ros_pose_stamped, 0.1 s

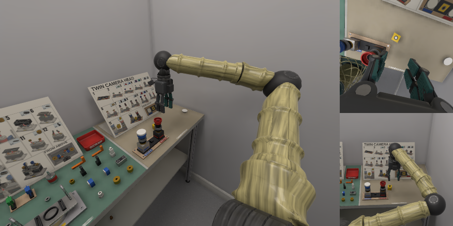R 602 -450 163, -1 1 -100, 19 -98 -1, 54. Base. Head -41 31. Camera 118 -61 493, 64 -57 -51, -66 -75 0
pose: {position: {x: 0.6017, y: -0.4500, z: 0.1633}, orientation: {x: -0.995, y: -0.095, z: 0.005, w: 0.004}}
gripper: {position: 0.0542}
base: {forward: 0.0000, left: 0.0000, turn_left: 0.000}
head: {pan: -0.723, tilt: 0.536}

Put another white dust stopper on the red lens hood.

pose: {position: {x: 0.6174, y: -0.5033, z: 0.1538}, orientation: {x: -0.995, y: -0.095, z: 0.005, w: -0.002}}
base: {forward: -0.0001, left: 0.0000, turn_left: 0.000}
head: {pan: -0.722, tilt: 0.537}
